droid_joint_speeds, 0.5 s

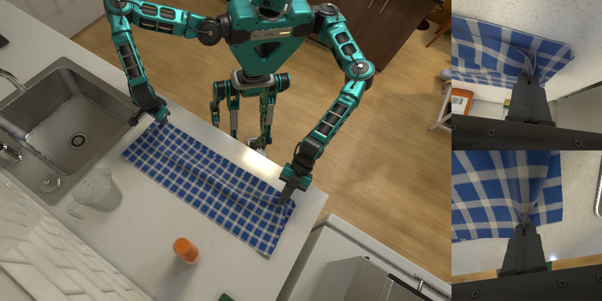R joints 31 110 -49 118 109 -74 -125, 256 -445 43, -14 15 -98, -72 -69 0, 2. L joints 94 4 -113 58 -86 34 -161, 652 -67 47, 50 -42 -76, 64 77 0, 2. Torso joints 211. Camera 865 -345 933, -44 12 -89, 19 98 4

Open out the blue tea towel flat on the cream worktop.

[-0.01, -0.02, -0.02, 0.00, -0.01, 0.01, -0.01, 1.00, 0.00, 0.02, -0.02, 0.04, -0.03, -0.02, 0.02, 1.00, 0.000]
